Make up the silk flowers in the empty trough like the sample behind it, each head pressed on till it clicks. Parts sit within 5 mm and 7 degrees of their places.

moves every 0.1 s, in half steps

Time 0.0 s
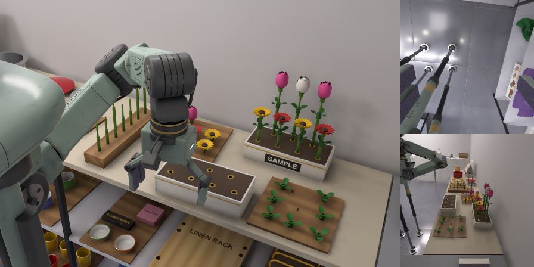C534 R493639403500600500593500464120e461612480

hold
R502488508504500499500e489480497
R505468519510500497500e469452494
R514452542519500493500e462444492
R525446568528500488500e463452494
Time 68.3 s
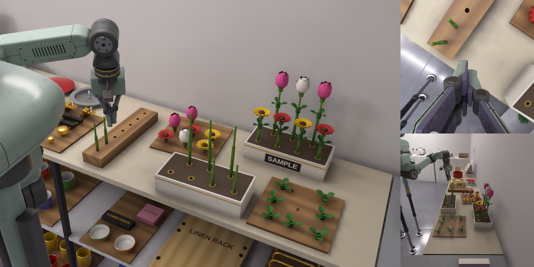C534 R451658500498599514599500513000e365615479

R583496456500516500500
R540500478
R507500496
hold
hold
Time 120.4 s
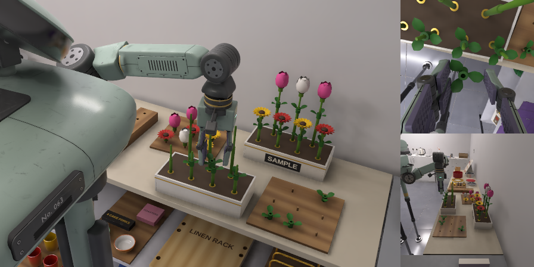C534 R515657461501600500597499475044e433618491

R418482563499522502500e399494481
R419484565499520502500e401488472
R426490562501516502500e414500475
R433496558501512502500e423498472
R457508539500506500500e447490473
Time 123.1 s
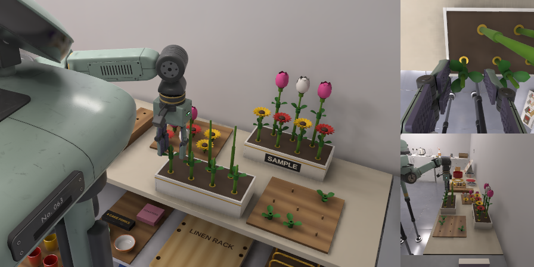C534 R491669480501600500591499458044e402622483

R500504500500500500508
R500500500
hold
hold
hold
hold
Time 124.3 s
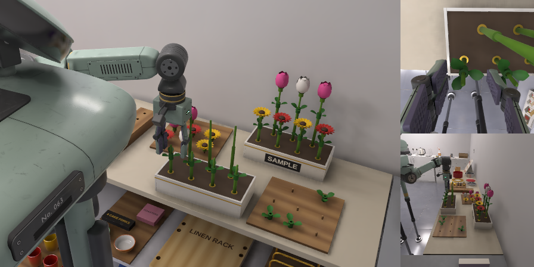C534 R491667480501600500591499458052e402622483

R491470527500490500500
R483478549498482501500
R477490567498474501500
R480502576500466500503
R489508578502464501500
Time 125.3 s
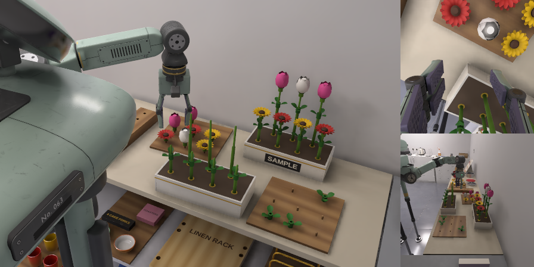C534 R493665513500600499599500511061e408620485

R575514531502464499500
R576518520502464499500
R573526515502466499500
R565536511502470499500
R543540505502480499500
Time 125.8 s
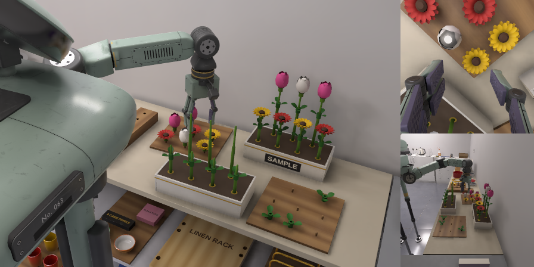C534 R512672519500600499591501542061e427620491

R523538500502490499500
R508524500
hold
hold
hold
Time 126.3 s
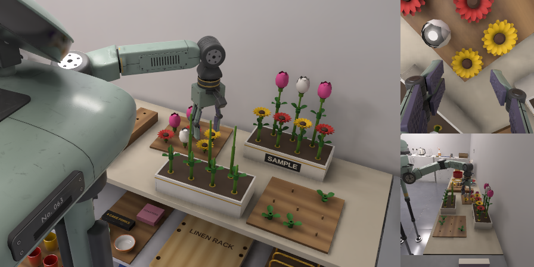C534 R515677520500600500589500546061e429623492

R500522500
R500544500
R500552500
R500546500
R500534500
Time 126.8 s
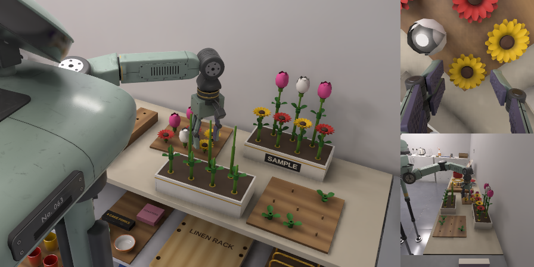C534 R515687520500600500589500546061e428627493

R500520500
R500510500
hold
R500502500
R500500500500500500481
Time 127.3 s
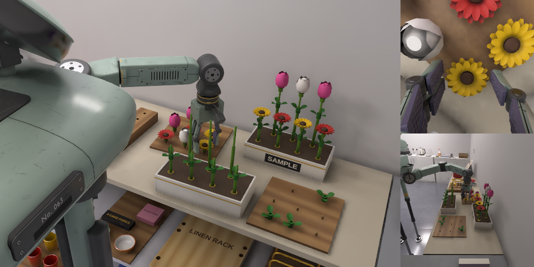C534 R515690520500600500589500546061e428629493

R500500500
hold
hold
hold
hold
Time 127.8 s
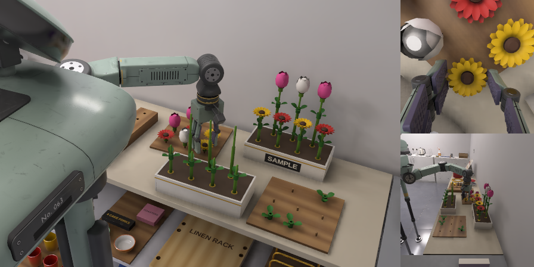C534 R515690520500600500589500546051e428629493

hold
hold
hold
R500498500
R500492500
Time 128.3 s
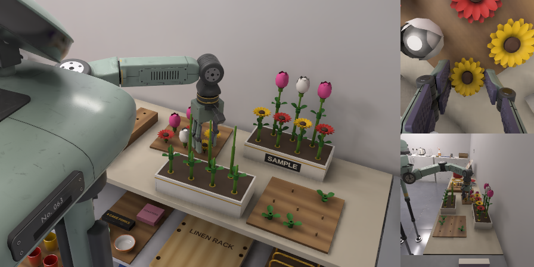C534 R515690520500600500589500546044e428629493

R500474500
R500454500
R500430500500498500500
R501410498
R502396493500496500500
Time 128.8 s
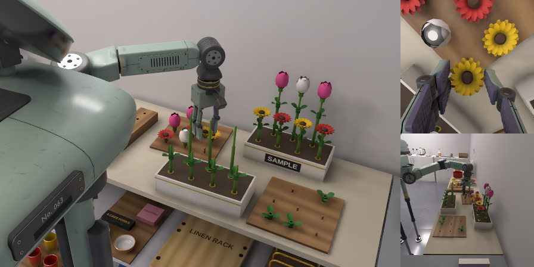C534 R515675520500600500588500547044e429622491

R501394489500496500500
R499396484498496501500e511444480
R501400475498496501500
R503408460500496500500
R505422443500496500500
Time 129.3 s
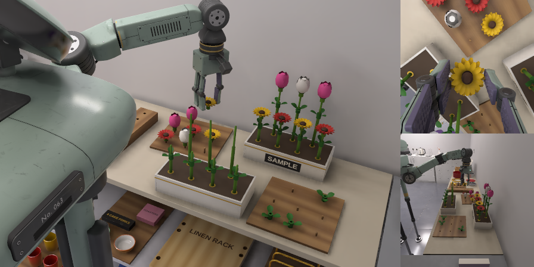C534 R515647513500600500586500550044e431607486

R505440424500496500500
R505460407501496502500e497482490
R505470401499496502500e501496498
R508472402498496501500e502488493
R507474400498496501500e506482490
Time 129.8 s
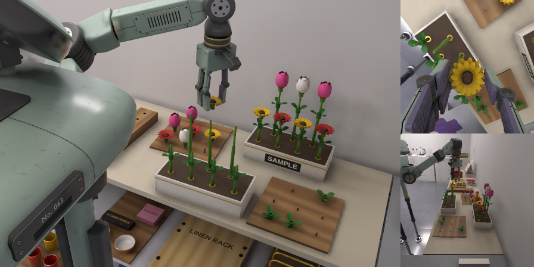C534 R517635489500600500584500554044e431601483

R506480403498496501500e513500503
R506506419498496501500e513514511
R505538438498496501500
R503568458
R501584475498498499500
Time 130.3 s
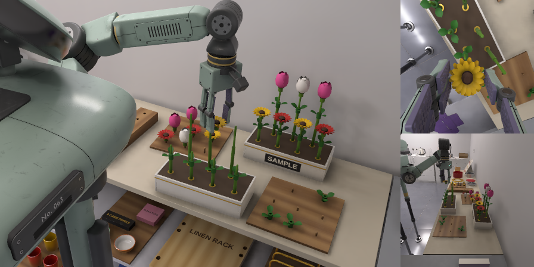C534 R518640469499600501582500557044e433603484

R501576489
R501550498
R500526500
R500508500
R500500500
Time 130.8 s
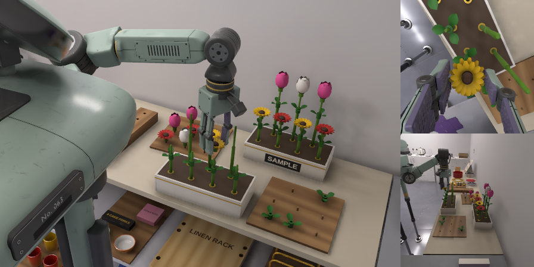C534 R518652467500600500582500557044e432608487

hold
R500502500
R500510500
R500520500
R500522500
R500520500
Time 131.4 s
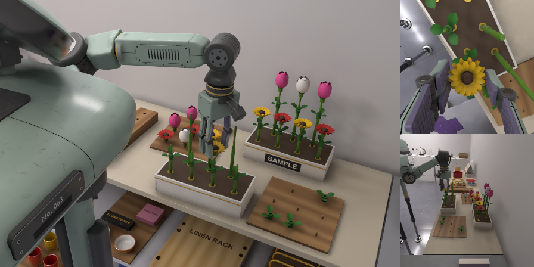C534 R518656467500600499582500557046e431609487

R500516500
R500512500
R500510500
R500510500
R500508500
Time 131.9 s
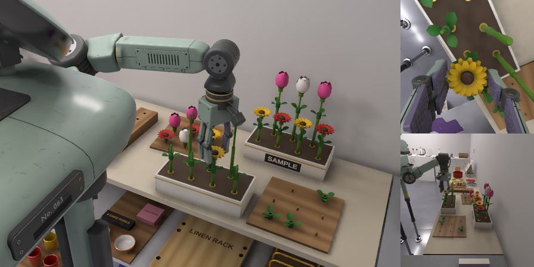C534 R518659467500600500582500557051e431611488

R500510500
R500514500
R498516501
R498516501
hold
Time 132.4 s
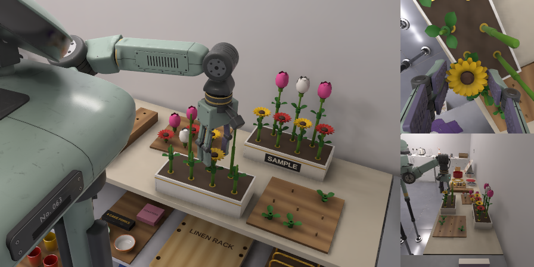C534 R518661467501600500582500557052e431612488

hold
R501508502
R500502500501500502510
R500500500
hold
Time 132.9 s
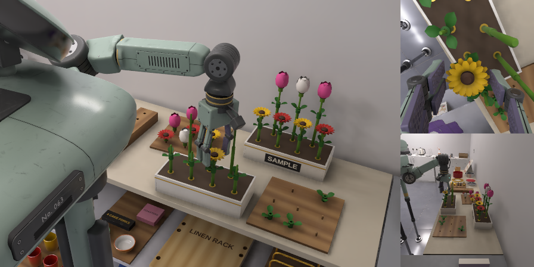C534 R518661467499600500582500557062e431611488

hold
hold
R500496500
R500490500
R500474500
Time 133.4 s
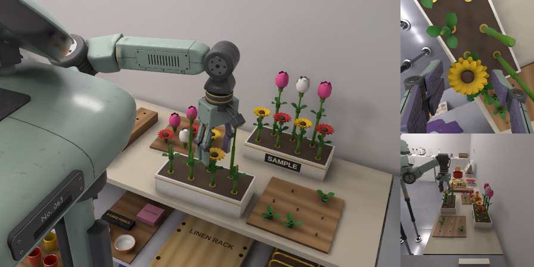C534 R518659467499600500582500557063e431611488

R501454502
R501428502500498500500
R500408508
R501400518500496500500
R502410531
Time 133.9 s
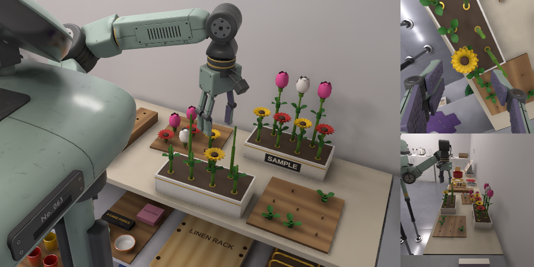C534 R518637470500600500581500559063e433603484

R504442551500496500500
R503476570
R503514584500496500500
R505540590500496500500
R506552596500496500500
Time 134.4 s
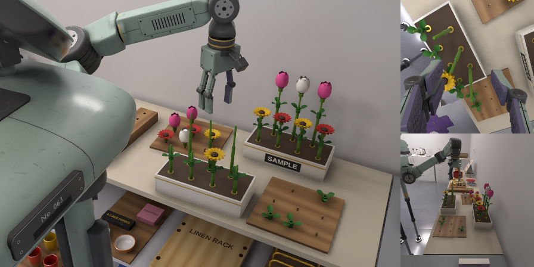C534 R519637491500600499579501562063e434605485

R506554596502496499500
R504556595502496499500
R503554593502496499500
R504556595502496499500
R506558594502496499500
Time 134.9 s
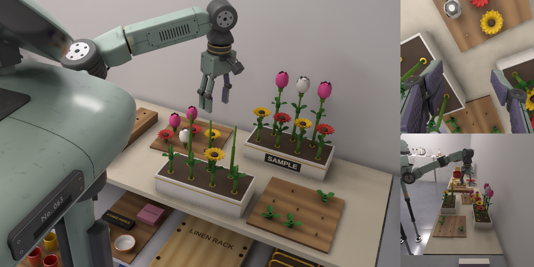C534 R520652517500600499576501565063e437614490

R505564592502494499500
R504570582
R504580565502496499500
R505586546
R503574526504498499500
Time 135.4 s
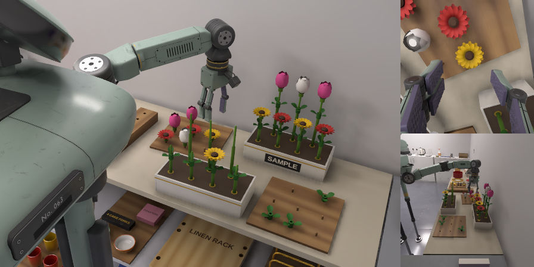C534 R521672534500600499574501567063e442625493

R501554510
R499528502
R500508500500500500500
hold
hold
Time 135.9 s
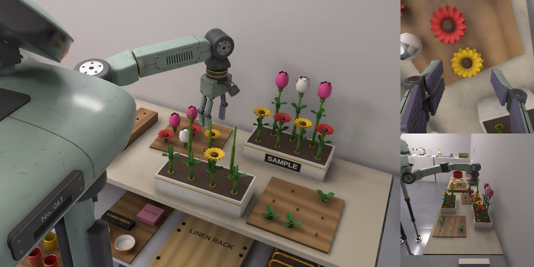C534 R521677535500600500574500568063e441628494

R500522500
R500544500
R501552502
R501546502
R499534498
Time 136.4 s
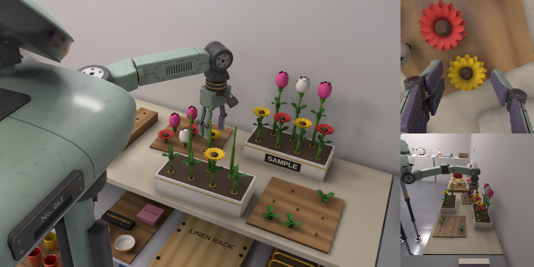C534 R521688535500600500574500568063e441633495

R500522500
R500510500
R500504500
R500502500
R500502500500500500479
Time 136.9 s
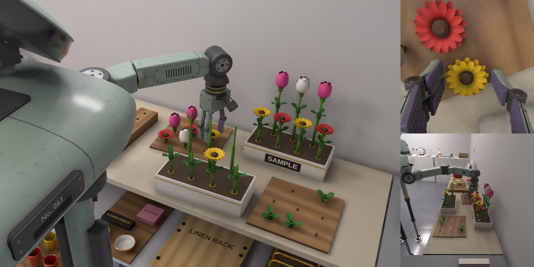C534 R521690535500600500574500568063e440635495

hold
hold
hold
hold
hold
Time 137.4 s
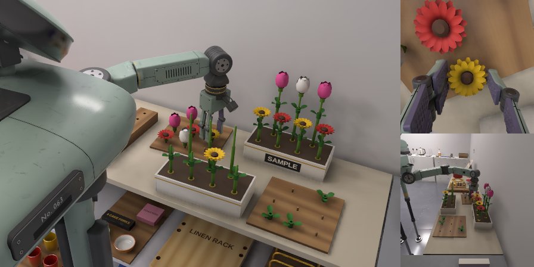C534 R521690535500600500574500568049e440635495

hold
hold
R500500500
R500498500
R500492500
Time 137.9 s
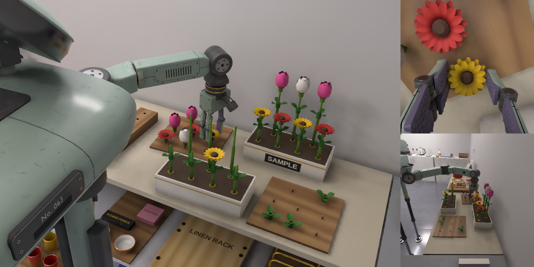C534 R521690535500600500574500568048e440635495

R500476500
R498458499
R486434496500502500500
R471418492
R450418485500504500500
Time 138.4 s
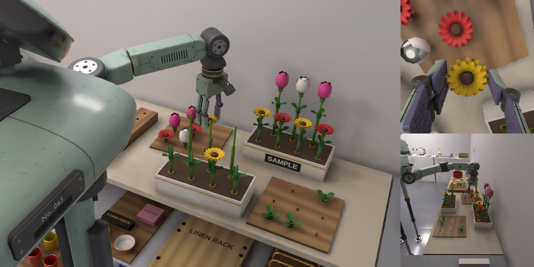C534 R517674533500600500574500567052e438628494

R435432475
R422444468500504500500
R416452459498506501500
R419460448498506501500
R425460440498504501500
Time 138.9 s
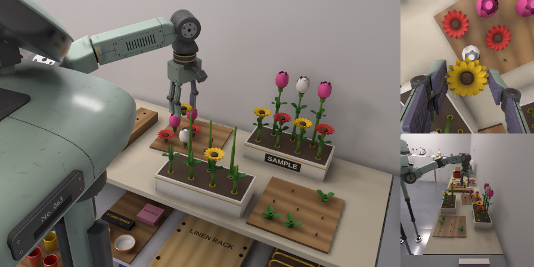C534 R496660522501600501578499563053e417620488

R438460428498504501500
R454460419496506501500
R472460410497506503500
R488462406499504502500
R499466401498504501500
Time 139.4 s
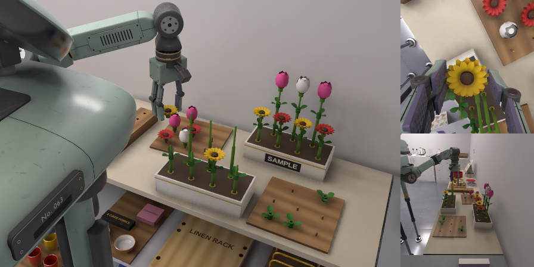C534 R487649499500600501580499560053e403614481

R508474402498504501500
R513492413498504501500
R515510427
R512526453
R507532479
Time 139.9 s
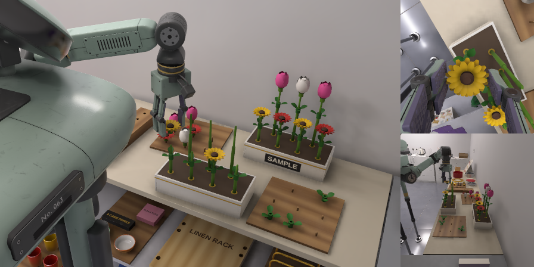C534 R490650481500600501582500558053e403611479

R502524493498502499500
hold
hold
hold
R501510502
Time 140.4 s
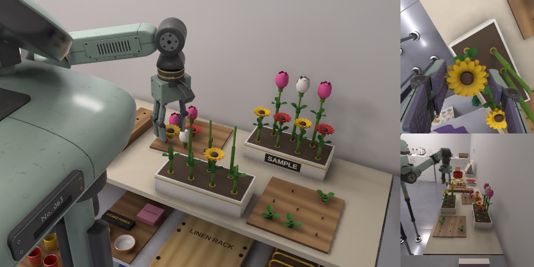C534 R490652480500600500582500557053e402613479

R502522499
R502524499
R500522500e496504499
R500518500
R500512500
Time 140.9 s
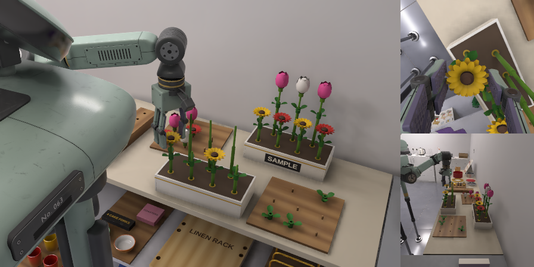C534 R490658480500600500582500557053e402614480

R500508500
R500508500
R500508500
R500510500
R500514500
